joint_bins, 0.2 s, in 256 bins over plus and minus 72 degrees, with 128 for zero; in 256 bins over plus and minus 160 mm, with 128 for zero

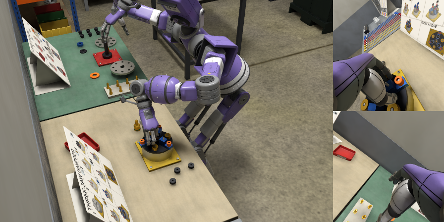R joints 132 47 -51 125 -94 116 -110, 422 -156 331, 0 0 -100, 100 0 0, 96, tips 15 -12 123, 21 106 124, 4 106 125, -13 107 122. L joints 139 59 -113 111 70 -107 135, 485 354 101, 0 0 -100, -5 -100 0, 36, tips 15 -21 124, 23 -72 125, 6 -72 125, -10 -40 66. Torso joints 358. Base. Camera 888 1447 1211, -32 -70 -64, -90 43 -2

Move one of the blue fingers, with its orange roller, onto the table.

128 128 128 128 128 128 128 255 128 128 128 128 128 128 128 128 128 128 128 128 128 128 128 128 128 128 128 74 128 125 128 128 130 128 128 131 128 128 128 128 128 128 128 128
